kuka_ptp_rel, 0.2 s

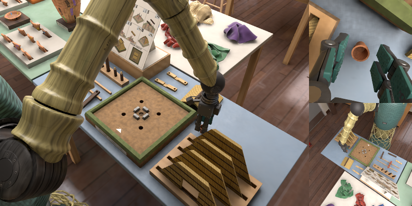R joints 129 -1 -24 109 -138 29 34, 668 -420 21, 0 0 -100, 100 5 0, 47. Torso joints 625. Base. Camera -41 -617 877, 59 37 -72, 53 -85 0

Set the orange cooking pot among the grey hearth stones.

PTP_REL {A1 -0.85, A2 0.30, A3 0.31, A4 -0.30, A5 0.49, A6 -0.60, A7 -0.37}
